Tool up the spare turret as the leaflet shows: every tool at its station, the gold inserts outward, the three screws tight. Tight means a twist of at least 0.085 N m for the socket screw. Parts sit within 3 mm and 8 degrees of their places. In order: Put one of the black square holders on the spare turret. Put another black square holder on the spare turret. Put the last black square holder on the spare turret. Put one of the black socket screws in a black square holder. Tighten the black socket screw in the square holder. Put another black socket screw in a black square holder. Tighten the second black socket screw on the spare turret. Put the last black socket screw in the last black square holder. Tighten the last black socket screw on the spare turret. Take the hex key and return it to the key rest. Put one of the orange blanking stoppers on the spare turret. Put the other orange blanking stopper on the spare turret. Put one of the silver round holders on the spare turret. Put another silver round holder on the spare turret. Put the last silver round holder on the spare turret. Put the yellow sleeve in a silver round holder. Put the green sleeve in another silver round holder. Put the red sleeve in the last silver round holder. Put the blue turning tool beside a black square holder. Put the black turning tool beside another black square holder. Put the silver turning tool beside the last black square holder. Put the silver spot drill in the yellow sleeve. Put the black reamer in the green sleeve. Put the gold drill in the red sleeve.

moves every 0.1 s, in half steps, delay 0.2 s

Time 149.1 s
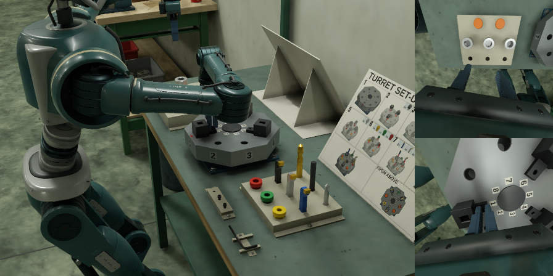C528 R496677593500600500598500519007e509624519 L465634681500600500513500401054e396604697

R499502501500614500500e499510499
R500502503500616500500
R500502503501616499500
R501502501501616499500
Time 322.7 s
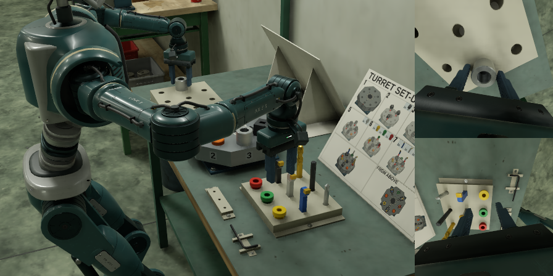C528 R536666504500600500418500443050e482608452 L467685700500600500410500543053e393616697

hold
hold
L501486499
L501470499
L501450499
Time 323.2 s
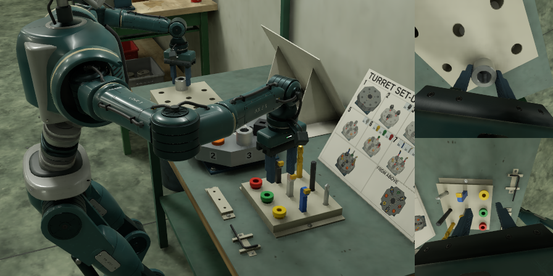C528 R536666504500600500418500443050e482608452 L467685700500600500410500543048e393616697

L501436499
L507426490501498499500
L515424478500496500500e511478503
L535428453500490500500
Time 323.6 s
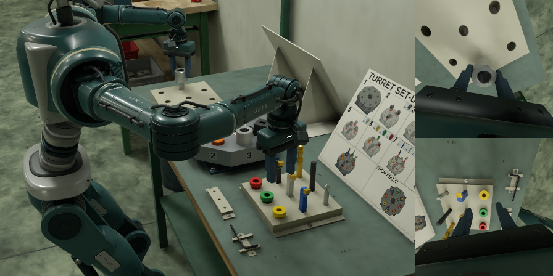C528 R536666504500600500418500443050e482608452 L467674699500600500410500543048e392614697

L554434429500482500500
L564448411500478500500
L570458405500478500500
L572466401500476500500
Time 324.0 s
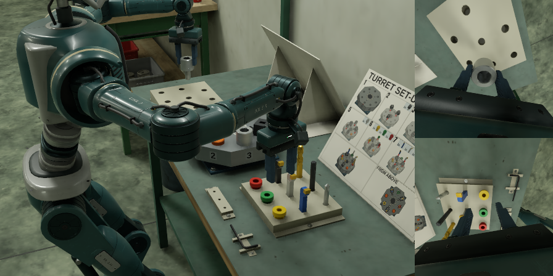C528 R536666504500600500418500443050e482608452 L476660688500600500406500533048e399611697

L570472403499476499500e591484474
L572476401499476499500e594482465
L572480401500476500500e593486458
L573484397500476500500e593490450
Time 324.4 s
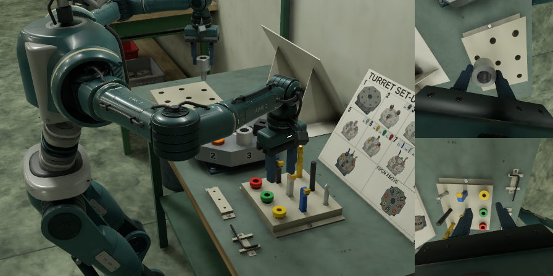C528 R536666504500600500418500443050e482608452 L491654667500600500401500516048e419608693

L572484398500476497500e589488443
L570488400500476497500e585488435
L572490401500476500500
L573494400500476500500
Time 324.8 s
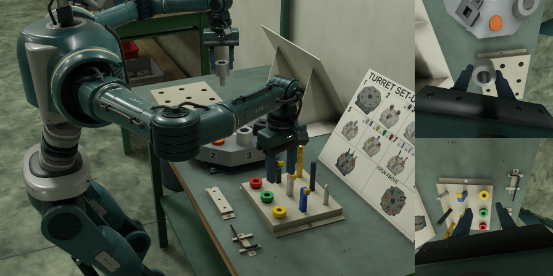C528 R536666504500600500418500443050e482608452 L507651645500600500400500498048e439606682

L570502400500476500500
L569512401499476499500
L569524404499476499500
L557540421501480499500e542514408
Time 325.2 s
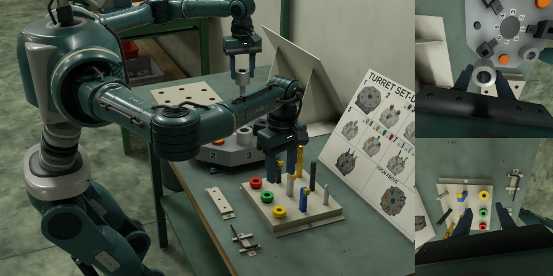C528 R536666504500600500418500443050e482608452 L523651623499600500402499480048e457605664

Re501502501 L542552440501486499500e531522426
L523546469e514518459
L509534489499498499500
L503518503
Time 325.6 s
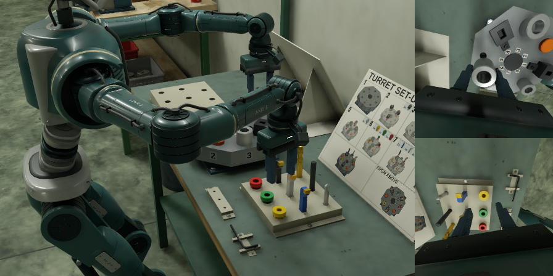C528 R536666504500600500418500443050e482609452 L534661607499600500406500467048e467609644

hold
hold
hold
L499502501
L499512501
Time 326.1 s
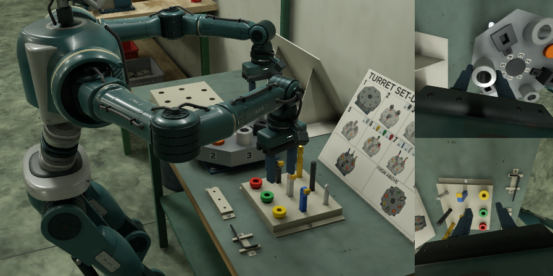C528 R536666504500600500418500443050e482609452 L534665607500600500406500467048e468610642

L499524501
L500530503
L500536500
L500538500
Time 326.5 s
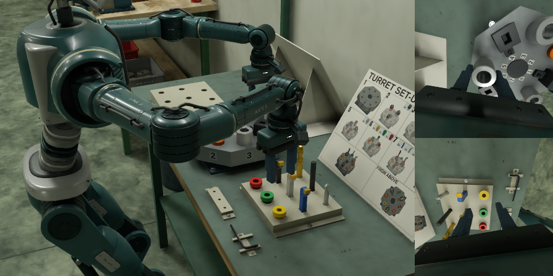C528 R536666504500600500418500443050e482609452 L534668607500600500406500467048e468612642

L500528500
L500518500
hold
hold
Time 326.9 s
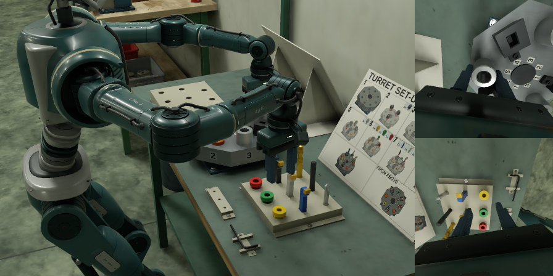C528 R536666504500600500418500443050e482609452 L534676607500600500406500467048e467617642

L500498500
hold
L500502500500500500514
L500502500500500500513
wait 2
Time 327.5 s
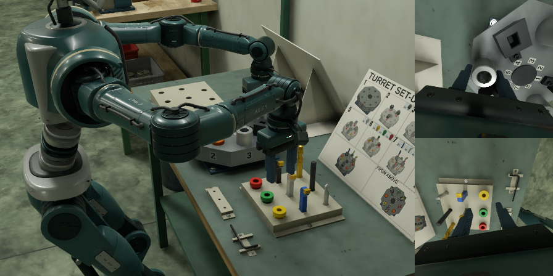C528 R536666504500600500418500443050e482609452 L534677607500600500406500467056e467617641

hold
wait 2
R500512500 L500486500
R501528501 L499470501
R500556500 L497450503
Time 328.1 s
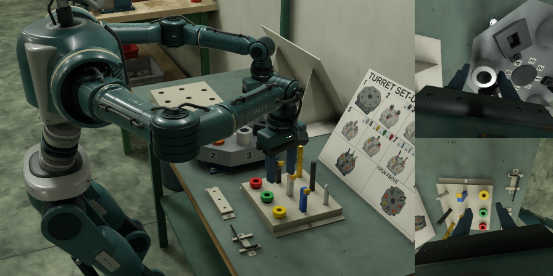C528 R536666504500600500418500443050e482609452 L534677607500600500406500467061e467617641

R499578501e507512504 L493436510
R499588501e510510507 L474426531
R500582500 L454428553
R500560500 L435442571e451468596
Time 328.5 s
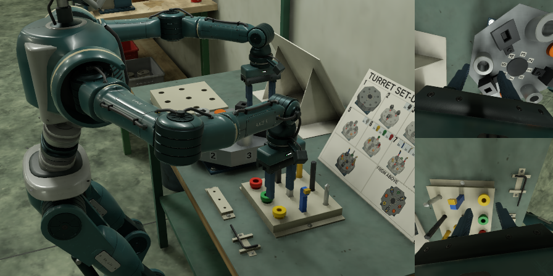C528 R536680504500600500418499443050e483611453 L533665609500600500406500467061e467612643

R500540500 L423456585
R500518500 L416472589
L413480591
L416490591
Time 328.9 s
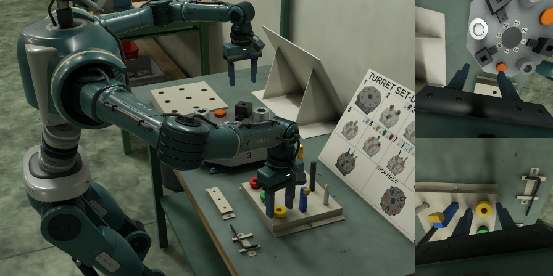C528 R536692504500600500418499443050e485614455 L518653624501600500406501467061e457606663

L417494593e411498577
L417498593e404496570
L419500592
L416502591
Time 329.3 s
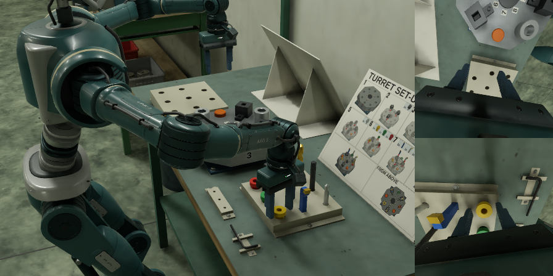C528 R536692504500600500418500443050e485614455 L500651644501600500406501467061e439606682

L416502589
L423502582
L436502569
L455500548
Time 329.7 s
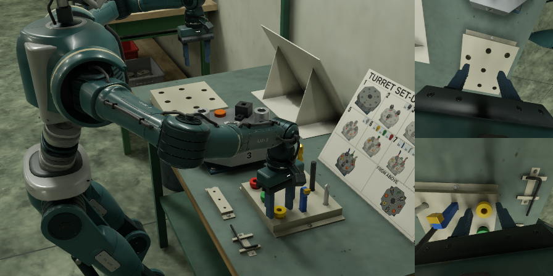C528 R536692504500600500418500443050e485613455 L482651663500600500406500467061e417607693

L471500530
L488500514
hold
L500500500
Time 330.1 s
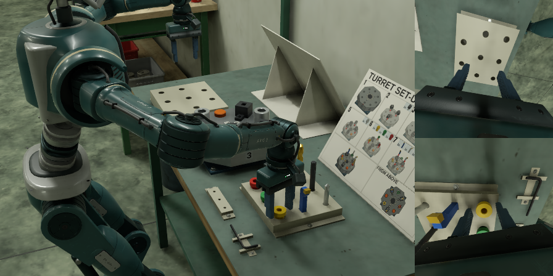C528 R536692504500600500418500443050e485613455 L474651673500600500406500467061e404608696

hold
R500500500500500500473
hold
R499500499
hold
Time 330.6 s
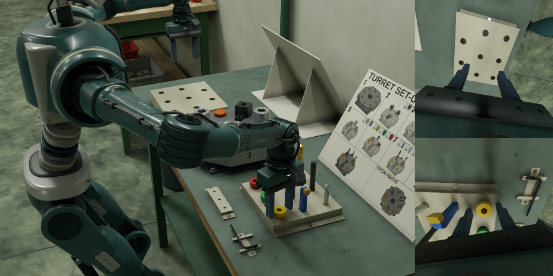C528 R536692504500600500418500443046e485613455 L474651673500600500406500467061e403608696

hold
hold
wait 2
R500486500
R499470501
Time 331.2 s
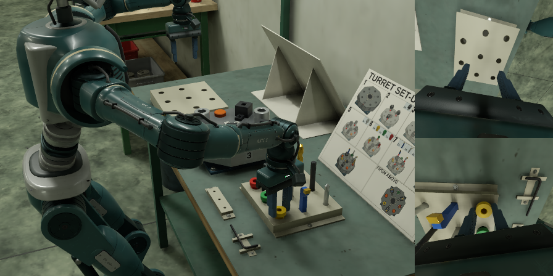C528 R536692504500600500418500443033e485613455 L474651673500600500406500467061e403608696

R497450506500498500500
R494434514500492500500
R482424542501478501500
R470424570500462500500
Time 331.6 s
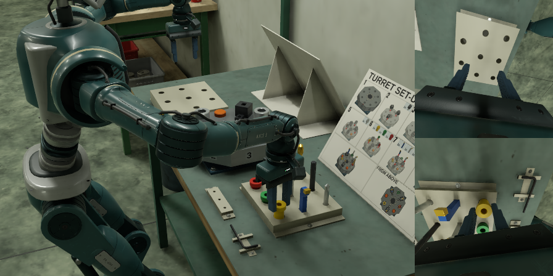C528 R536686504500600500418500443033e484612454 L474651673500600500406500467061e403608696

R460432591500448500500
R454442602500440500500e539476540
R449454609500438500500
R449462609500438500500
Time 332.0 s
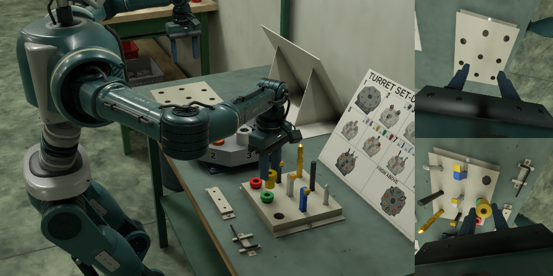C528 R530670518500600500436500424033e487609456 L474651673500600500406500467061e403608696

R447468612501436501500
R446470615501434501500
R446472618500434500500e549476594
R449472615500436500500e543474606
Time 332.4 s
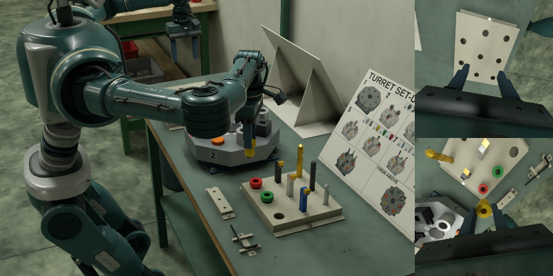C528 R519662541500600500478500402033e497605470 L474651673500600500406500467061e403608696

R448472616500434500500e536478610
R448474616501436501500e527484612
R446476615501436501500e517486616
R446480618500434500500
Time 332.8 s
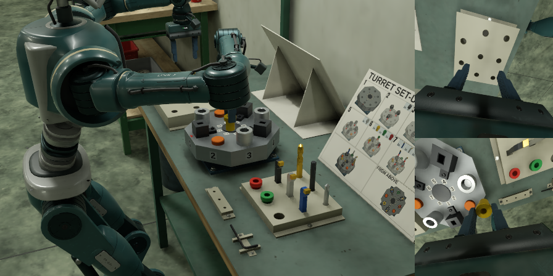C528 R507656567500600499528499404033e507600492 L474651673500600500406500467061e403608696

R448490616501434499500
R449500615503434500500
R455520598503444500500
R464536578500456500500e483516583
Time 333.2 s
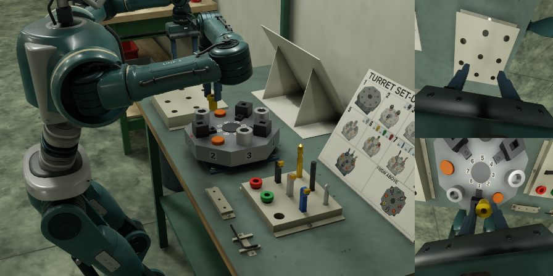C528 R496652592500600499570499429033e509598519 L474651673500600500406500467061e403608696

R481540546500474500500
R493534518501488499500
R500520503
hold
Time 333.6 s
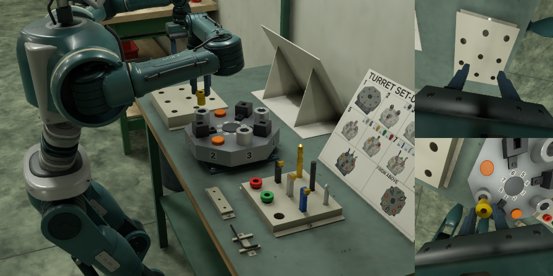C528 R488658609500600499590500456033e506601537 L474651673500600500406500467061e403608696

hold
hold
R503504497
R503508497
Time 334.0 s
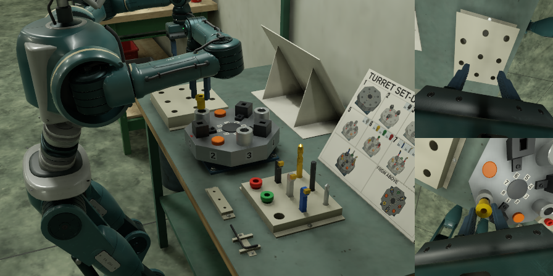C528 R488661610501600500590499457033e506603537 L474651673500600500406500467061e403608696

R501516499
R501522499
R500530500
R500534500
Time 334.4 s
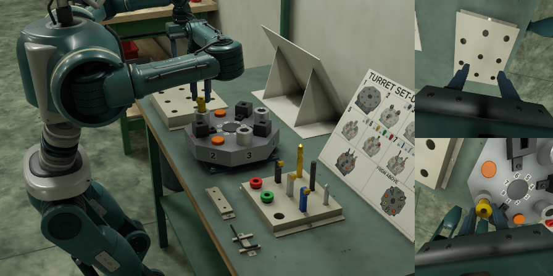C528 R488663609500600500590499457033e506604537 L474651673500600500406500467061e403608696

R500530500
R500520500
R500510500
hold
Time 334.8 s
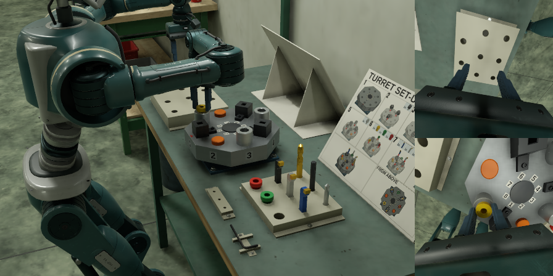C528 R488670609501600500590499457033e506608537 L474651673500600500406500467061e403608696

hold
R500500500
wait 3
R500500500500500500514
R501502501
hold
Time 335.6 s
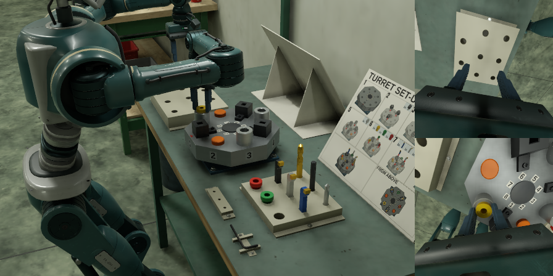C528 R488670609501600500590499457033e506608537 L474651673500600500406500467061e403608696

hold
hold
hold
R501488499
R502472496500500500503
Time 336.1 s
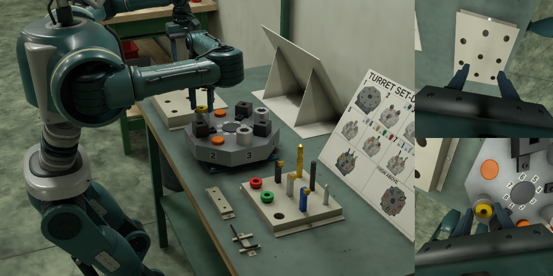C528 R489671609501600500590499457047e506608537 L474651673500600500406500467061e403608696

R507454485
R516446465
R533456433
R545474405
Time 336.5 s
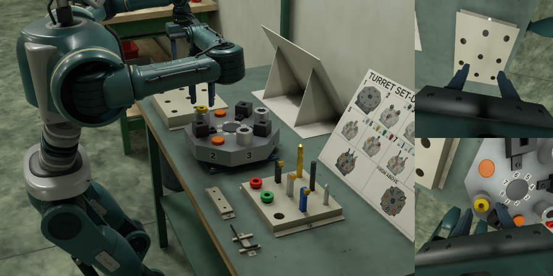C528 R490663607501600500590499457050e507606535 L474651673500600500406500467061e403608696

R552492392e513496386
R555504390e504500383
R552516389499500501500e496510385
R552522389e487516388
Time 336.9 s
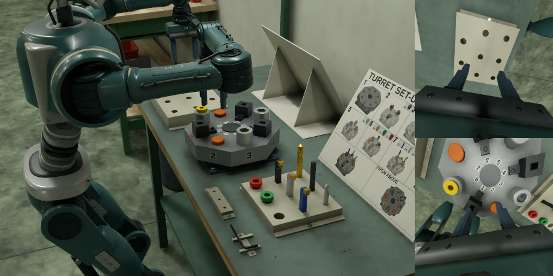C528 R500659587501600500590500457050e510603515 L474651673500600500406500467061e403608696

R552526389e477514389
R551528391e470512396
R549528395
R551532394
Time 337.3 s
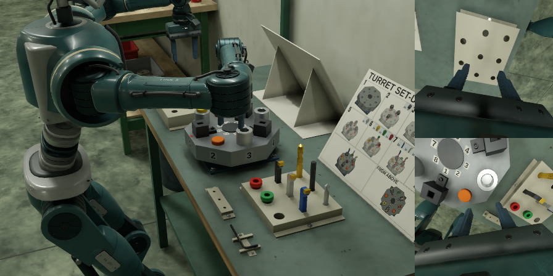C528 R511664563500600500590500457050e507606490 L474651673500600500406500467061e403608697

R551538394
R550542399
R548552402
R543560409e464512454
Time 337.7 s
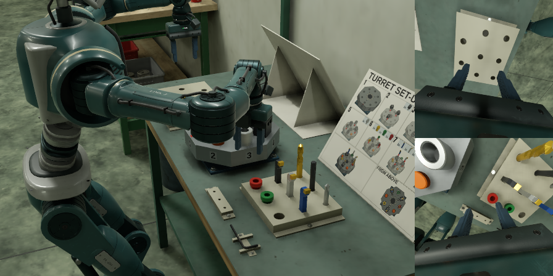C528 R522671540500600500590500457050e498610471 L474651673500600500406500467061e403608696

R534570429
R524574455
R512562478
R502538493
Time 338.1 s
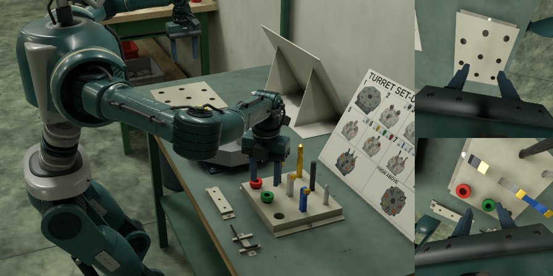C528 R530685523500600500590500457050e491613461 L474651673500600500406500467061e403608696

R500516500
hold
hold
hold
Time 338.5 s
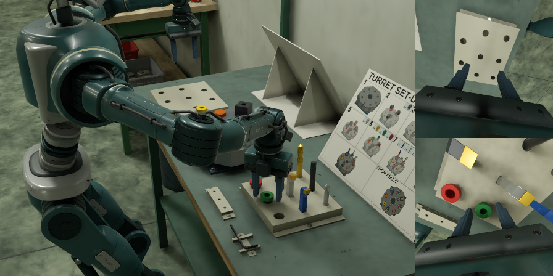C528 R531692521500600500590500457050e491616461 L474651673500600500406500467061e403608696

R499498501500500500473
R497498500
hold
R499500499
hold
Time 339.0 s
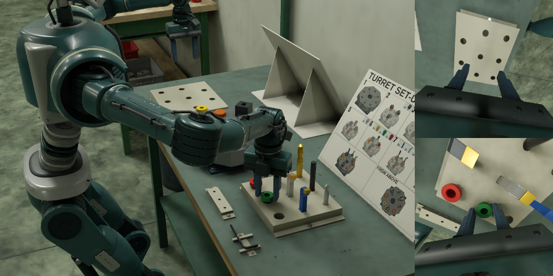C528 R531692521500600500590500457034e491616461 L474651673500600500406500467061e403608696

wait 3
R500488500
R500472500
R498450504
R500436511
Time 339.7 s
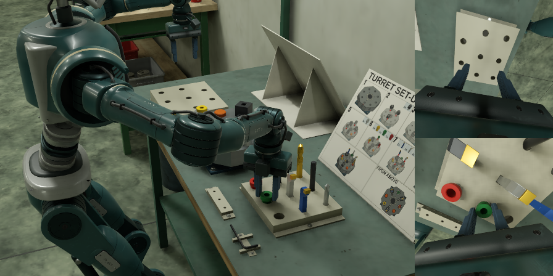C528 R531691521500600500590500457033e490616460 L474651673500600500406500467061e403608697

R502426540500504500500
R504424571500506500500e537474542
R505430595500508500500e549474566
R506442608500510500500e553474582
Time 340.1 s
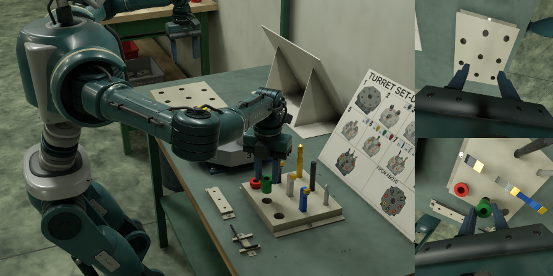C528 R531678524500600500590500456033e491613461 L474651673500600500406500467061e403608696

R506452616500510500500
R506458619500510500500
R504462620500510500500
R504466620501510499500
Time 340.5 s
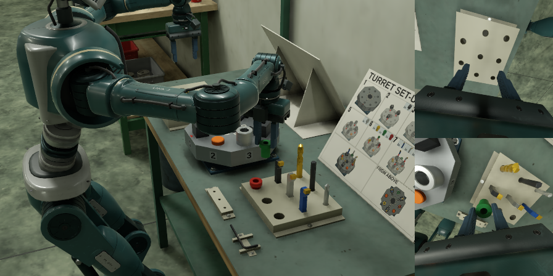C528 R532665547500600499587500450033e502607478 L474651673500600500406500467061e403609696

R506472622501510499500
R507474623501510499500e513484618
R507478623501510499500e503484622
R504486620501512499500e493490623
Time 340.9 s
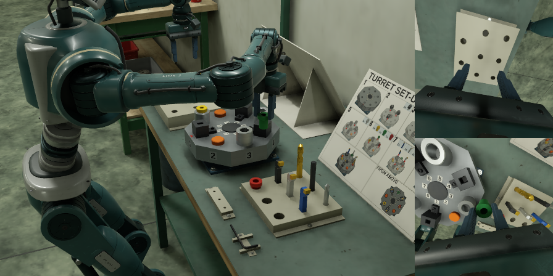C528 R533658573500600499582500443033e509605502 L474651673500600500406500467061e403608696

R506502610500510500500e483504618
R506516594501508499500e479510603
R504526560
R504526527501502499500
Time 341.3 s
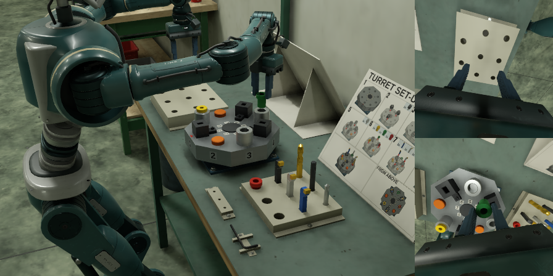C528 R534655599499600499578500437033e508603529 L474651673500600500406500467061e403608696

R504518504
hold
hold
hold
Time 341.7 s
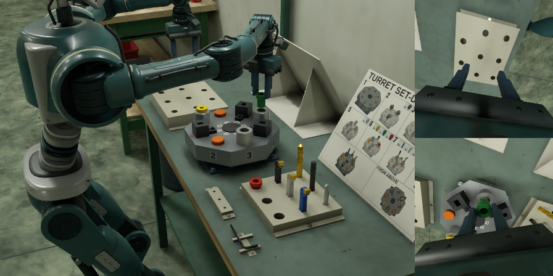C528 R534660607500600500576500435033e506605538 L474651673500600500406500467061e403608696

R501510499
R501520499
R501532499
R501540499
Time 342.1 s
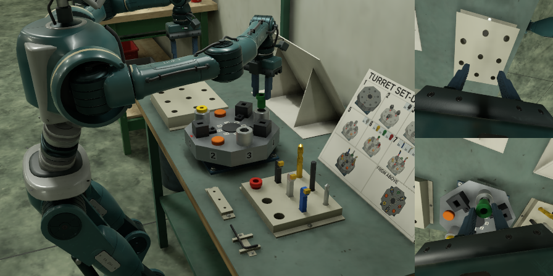C528 R534661607500600500576500435033e506606538 L474651673500600500406500467061e403608696

R500540500
R501528499
R501512499
R500504500
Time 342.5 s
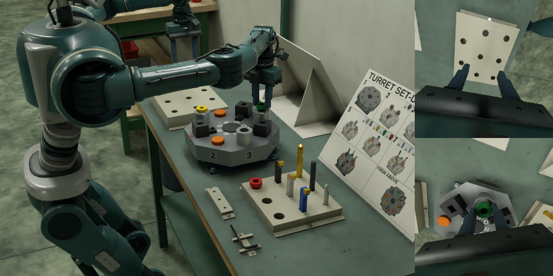C528 R535669607500600500576500435033e506610538 L474651673500600500406500467061e403608696

hold
hold
R500500500
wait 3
R500500500500500500514
R500502500
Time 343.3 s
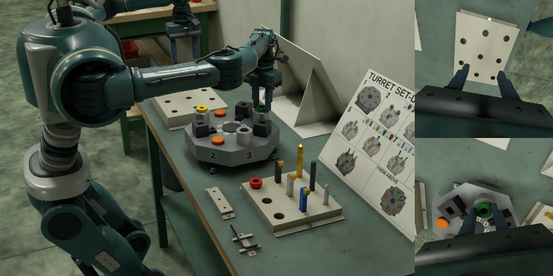C528 R535670607500600500576500435033e506611538 L474651673500600500406500467061e403608696

hold
R500502500
hold
hold
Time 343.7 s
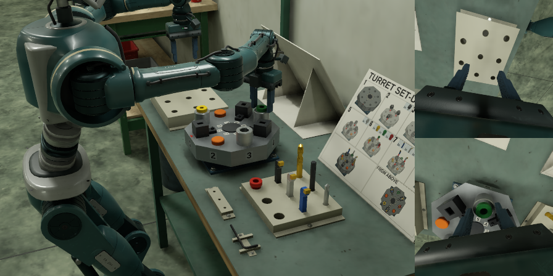C528 R535671607500600500576500435047e506611538 L474651673500600500406500467061e403608696

R500486500
R500470497500500500503
R498452483
R495444463
R492456428
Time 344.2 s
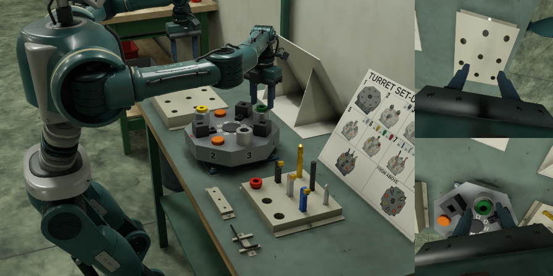C528 R535666606500600500576500435050e506610537 L474651673500600500406500467061e403608696

R487480396e520486387
R484504379e513496374
R482520377e501502374
R480532378
